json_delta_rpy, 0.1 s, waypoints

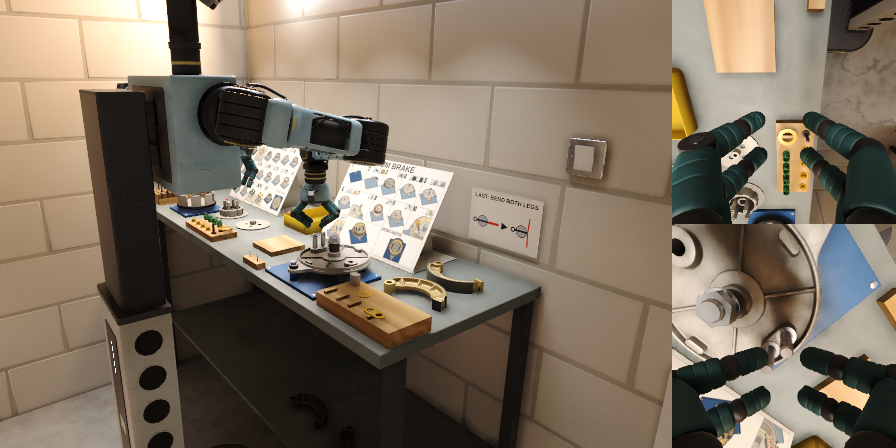R 400 46 110, 1 0 -100, -77 64 0, 22, tips 19 -19 109, 19 19 109, -19 19 109, -19 -19 109. L 303 336 200, -1 0 -100, -100 -2 1, 32, tips 19 24 131, 19 -24 131, -19 -24 131, -19 23 131. Base. Camera -319 -1090 527, 55 79 -29, 82 -57 0

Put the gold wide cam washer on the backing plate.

{"right": {"position": {"x": -21.6, "y": -52.8, "z": 21.5}, "rotation": {"roll": -0.3, "pitch": 0.7, "yaw": -18.0}, "thumb": {"thumb_x": 0.0, "thumb_y": 0.1, "thumb_z": 0.0}, "index": {"index_x": 0.0, "index_y": 0.5, "index_z": 0.8}, "middle": {"middle_x": 0.0, "middle_y": -0.6, "middle_z": -0.8}, "ring": {"ring_x": 0.0, "ring_y": 0.1, "ring_z": -0.2}}, "left": {"position": {"x": 0.0, "y": -0.1, "z": 0.1}, "rotation": {"roll": 0.1, "pitch": 0.0, "yaw": 0.0}, "thumb": {"thumb_x": -0.4, "thumb_y": 0.5, "thumb_z": -0.1}, "index": {"index_x": 0.0, "index_y": -0.8, "index_z": -0.1}, "middle": {"middle_x": 0.0, "middle_y": -0.7, "middle_z": 0.1}, "ring": {"ring_x": 0.0, "ring_y": 1.5, "ring_z": -0.1}}, "base": {"forward": 0.2, "left": 0.0, "turn_left": 0.0}}
